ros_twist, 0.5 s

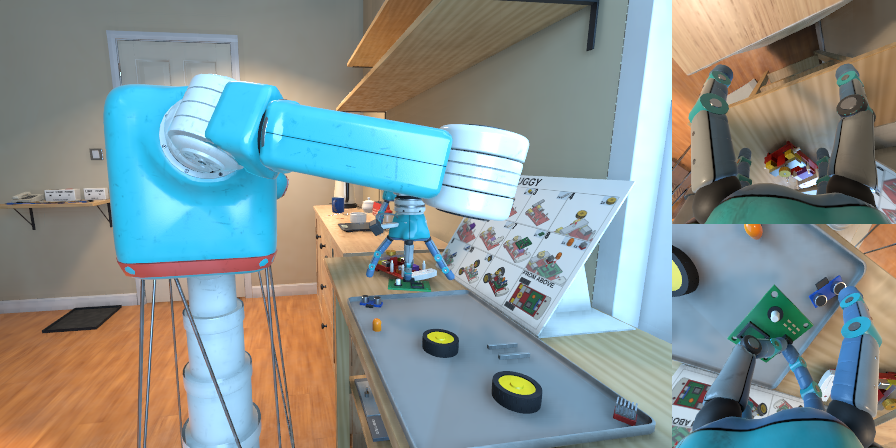R 384 -153 887, -1 0 -100, 44 90 0, 0, tips 0 -5 120, 75 0 122, 0 6 121, -83 0 119. L 551 258 913, 0 0 -100, 96 27 0, 126, tips 0 73 123, 72 0 123, 0 -73 123, -72 0 123. Base. Camera 63 -761 1111, 27 95 -17, 96 -27 -1

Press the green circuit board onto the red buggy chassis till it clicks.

right_twist: {linear: {x: 0.030, y: 0.049, z: 0.015}, angular: {x: 0.00, y: -0.01, z: -0.65}}
right_gripper: {position: 0.000}
right_thumb: {thumb_x: 0.000, thumb_y: 0.000, thumb_z: 0.000}
right_index: {index_x: 0.000, index_y: 0.000, index_z: 0.000}
right_middle: {middle_x: 0.000, middle_y: 0.000, middle_z: 0.000}
right_ring: {ring_x: 0.000, ring_y: 0.000, ring_z: 0.000}
left_twist: {linear: {x: 0.000, y: 0.000, z: 0.000}, angular: {x: 0.00, y: 0.00, z: 0.00}}
left_gripper: {position: 0.126}
left_thumb: {thumb_x: 0.000, thumb_y: 0.000, thumb_z: 0.000}
left_index: {index_x: 0.000, index_y: 0.000, index_z: 0.000}
left_middle: {middle_x: 0.000, middle_y: 0.000, middle_z: 0.000}
left_ring: {ring_x: 0.000, ring_y: 0.000, ring_z: 0.000}
cmd_vel: {linear: {x: 0.000, y: 0.000}, angular: {z: 0.000}}
